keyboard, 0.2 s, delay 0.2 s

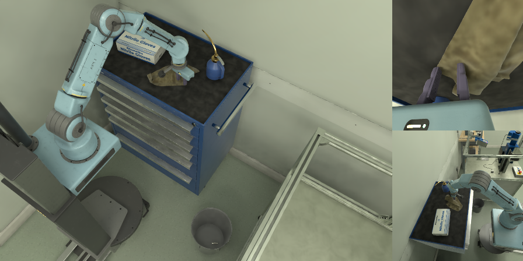R -53 1119 996, 0 100 0, -74 0 67, 32. Base. Camera 2095, 2 85 53, 100 -2 0

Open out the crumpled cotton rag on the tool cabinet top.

> x13
